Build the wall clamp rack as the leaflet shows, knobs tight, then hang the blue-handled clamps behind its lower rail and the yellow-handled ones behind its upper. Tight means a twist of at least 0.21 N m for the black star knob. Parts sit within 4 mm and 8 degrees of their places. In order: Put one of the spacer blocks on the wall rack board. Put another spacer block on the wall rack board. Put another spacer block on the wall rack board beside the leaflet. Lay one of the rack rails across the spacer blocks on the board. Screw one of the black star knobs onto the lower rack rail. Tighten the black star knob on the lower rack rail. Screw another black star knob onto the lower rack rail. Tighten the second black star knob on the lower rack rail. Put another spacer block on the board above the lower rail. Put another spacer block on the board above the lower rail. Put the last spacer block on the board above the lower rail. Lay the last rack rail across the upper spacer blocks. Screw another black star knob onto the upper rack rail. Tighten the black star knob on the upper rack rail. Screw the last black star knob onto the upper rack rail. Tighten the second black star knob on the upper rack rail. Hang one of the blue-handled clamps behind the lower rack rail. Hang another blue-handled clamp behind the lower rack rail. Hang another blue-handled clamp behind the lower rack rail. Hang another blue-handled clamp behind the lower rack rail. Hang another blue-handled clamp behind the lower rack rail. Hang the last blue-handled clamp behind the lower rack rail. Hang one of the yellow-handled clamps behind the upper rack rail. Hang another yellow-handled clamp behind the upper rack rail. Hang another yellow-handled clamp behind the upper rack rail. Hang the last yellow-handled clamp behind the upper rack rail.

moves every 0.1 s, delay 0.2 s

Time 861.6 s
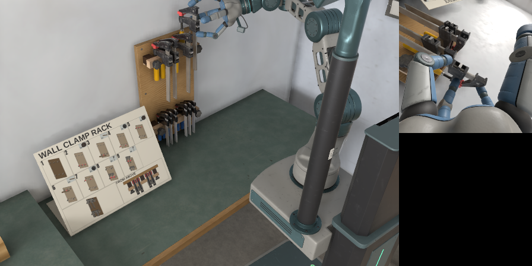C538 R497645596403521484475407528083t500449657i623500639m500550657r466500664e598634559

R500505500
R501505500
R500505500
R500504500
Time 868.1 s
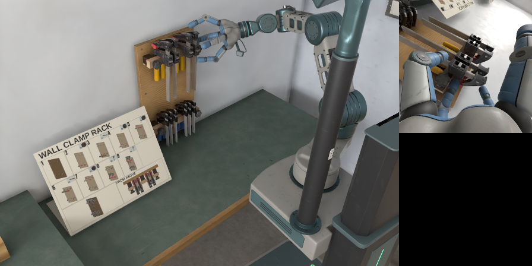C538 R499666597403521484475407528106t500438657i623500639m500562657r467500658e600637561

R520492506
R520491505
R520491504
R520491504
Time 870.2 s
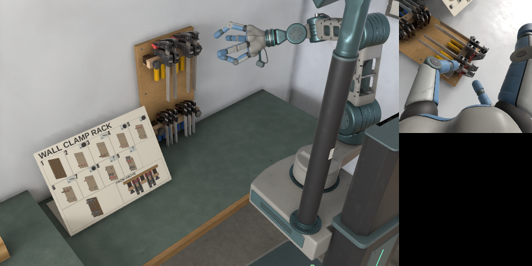C538 R517665582404523518482405525044t500470658i624500638m500533658r376500638e620624522

R477519480504514498500t500506500m500493500
R475520480504514499500t500503500m500495500e495500507
R475519480504513499500t500503499m500497499
R474517479504513499500t500506498i499500502m500492497r503500503
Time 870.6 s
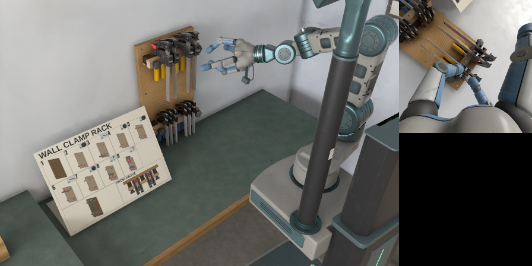C538 R508673575410523537484404522020t500482658i624500638m500521658r376500638e621624520

R473516479505514499500t500502499i500500501m500498499r500500501
R473516480505514499500t500498501m500499501r499500500e436508497
R475515481504514500500e430509497
R476512484504514500500t500498501m500501501e431512490
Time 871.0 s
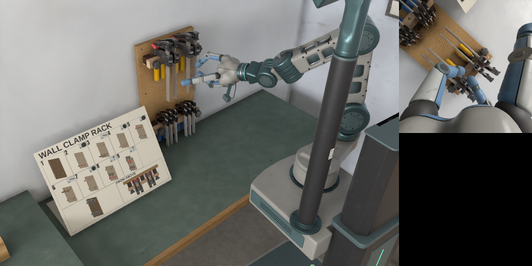C538 R498681567420522555486403518012t500485656i624500638m500516656r377500639e602626522

R477510487505513500500e438515483
R476507496504511500500e447515486
R473507509503508500500
R475505514501505500500
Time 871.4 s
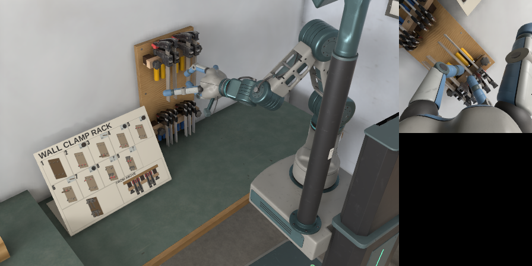C538 R488685562431519570488402514016t500483658i624500638m500517657r376500638e577631518

R482503513501503500500
R491502507
hold
R500500500
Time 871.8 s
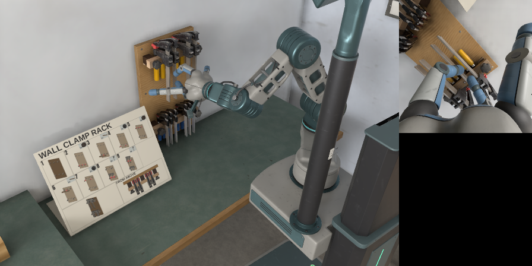C538 R480687567436517575488402513016t500483658i624500638m500518657r376500638e567634518

hold
hold
hold
hold
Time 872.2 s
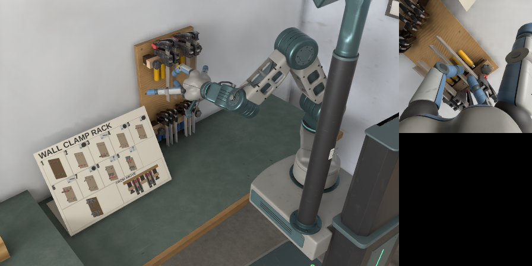C538 R479687567436517575488402513016t500483658i624500638m500518657r376500638e567634518

R498500502
R497500503
R496500504
R496500504
R496500503
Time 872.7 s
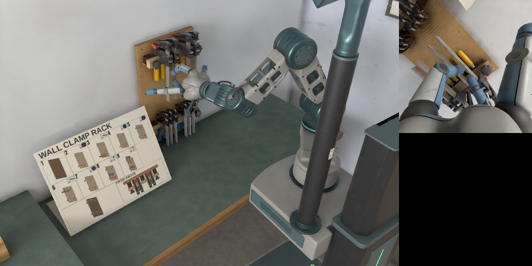C538 R478687568436517575488401513016t500483658i624500638m500518657r376500638e567634518

R497500503
R498500502
R499500502
R499500501
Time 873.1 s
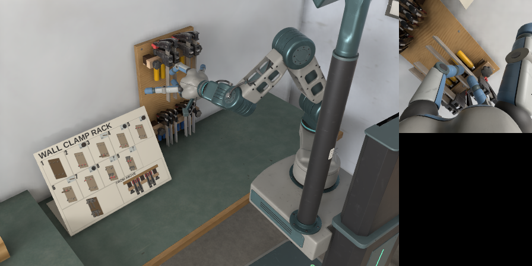C538 R477687570436517575488402513016t500483658i624500638m500518657r376500638e566634519

hold
R499500501
hold
R499500501
hold
R498500502m500501501
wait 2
Rm500503502
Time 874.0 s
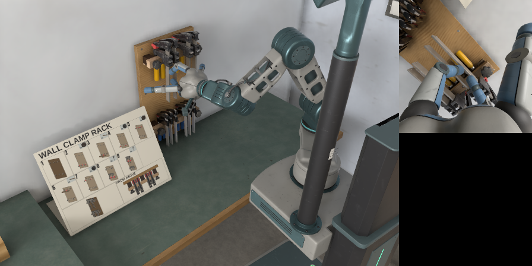C538 R476687570436517575489401513014t500483658i624500638m500516657r376500638e565634519

R499501502
Rm500504502
hold
Rm500504502
hold
Rm500504502
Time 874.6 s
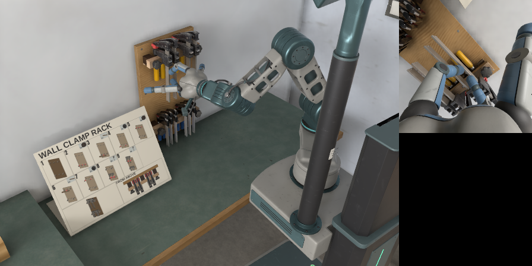C538 R476687570436517575489401513015t500483658i624500638m500517657r376500638e565634519

R500501501
R503500497
R508500491m500504502
R515500483499499500500m500501500
R520499480499498499500m500498499
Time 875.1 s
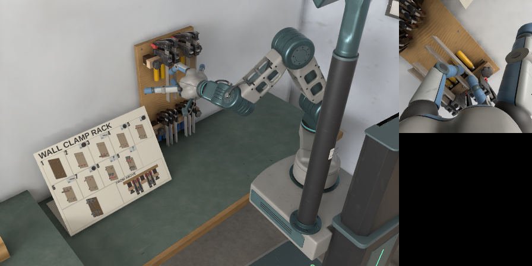C538 R478687569436517575489401513018t500483658i624500638m500520659r376500638e566634518

R524498485497495497500
R524499492496492495500m500498499
R516499497497494496500
hold
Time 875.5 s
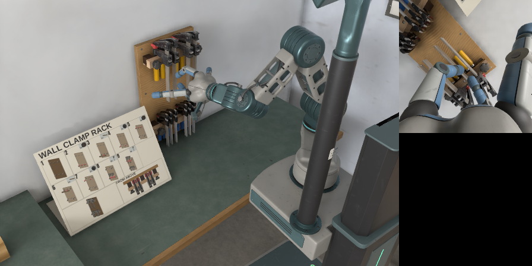C538 R486687562432521570485402515017t500483658i624500638m500519658r376500638e578629519

hold
R500500501500500500500
R501500501
hold
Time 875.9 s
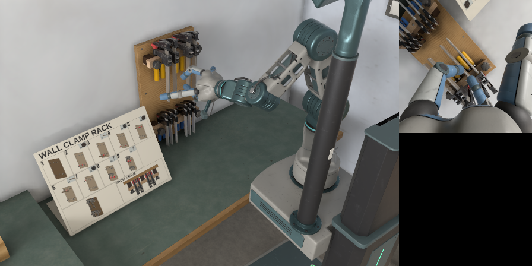C538 R488687561430524567482403516016t500483658i624500638m500518658r376500638e581628520

hold
hold
R514499502498495497500t500488500m500511500
R528498504496491495500t500482500m500523500
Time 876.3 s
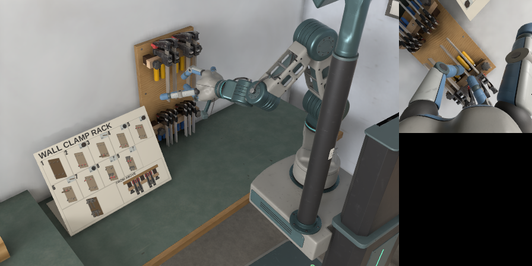C538 R488687561430524567482403516016t500483658i624500638m500518658r376500638e581628520

R536496508496490495500t500470500m500530500
R534497511496491494500t500467500m500537500e565494516
R532497513496491495500t500461500m500540499e566499505
R533496514496492496500t500459499m500542499e562502493
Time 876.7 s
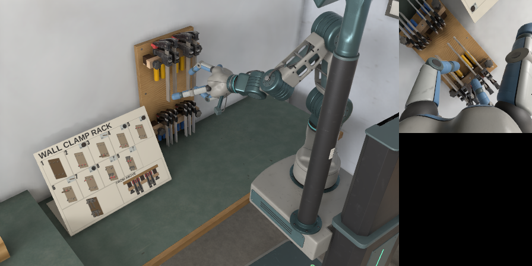C538 R499686563424531557474405518064t500459658i624500638m500541658r376500638e604624528

R531496515496492496500t500467499m500534499e553503482
R528496516497492496500e540503474
R523496514497494497500t500491499m500510499e524501474
R517497510498496498500t500497500e511500479
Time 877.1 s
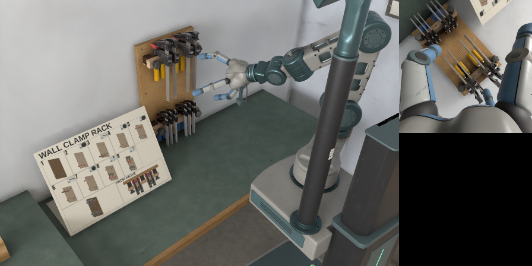C538 R512685569421539547466408519157t500411658i624500638m500587658r376500638e626625521

R508498506
hold
R500500501
hold
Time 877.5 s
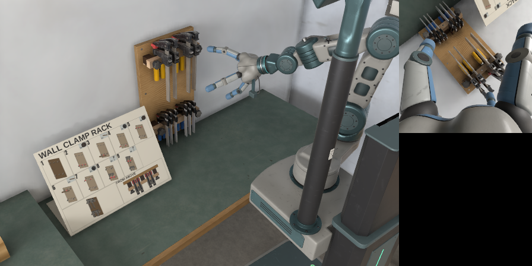C538 R518684573419542542463409519160t500406657i624500638m500593657r376500638e629625516

hold
hold
hold
hold
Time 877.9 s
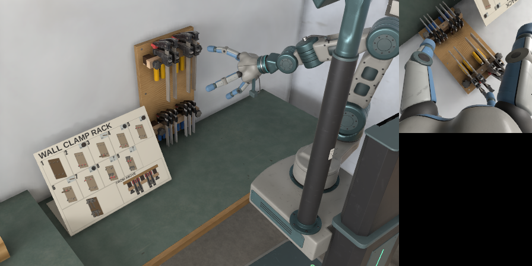C538 R518684573419542542463409519160t500406658i624500638m500593657r376500638e629625516

hold
hold
hold
hold
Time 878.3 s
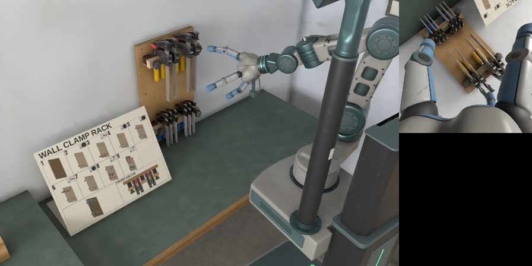C538 R518684573419542542463409519160t500406658i624500638m500593657r376500638e629625516

done
